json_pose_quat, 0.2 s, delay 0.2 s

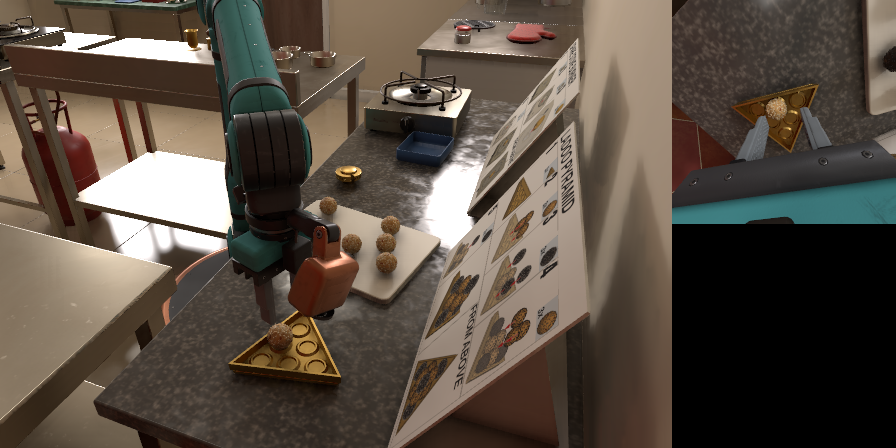R 616 -3 75, 0 0 -100, -57 82 0, 45. Camera 1147 -57 528, -82 20 -53, 25 97 -2
{"arm": {"position": [0.616, -0.003, 0.075], "rotation": [0.002, 0.299, -0.954, -0.002], "gripper": 0.045}}

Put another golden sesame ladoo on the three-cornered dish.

{"arm": {"position": [0.565, 0.051, 0.086], "rotation": [0.000, 0.201, -0.980, -0.002], "gripper": 0.052}}
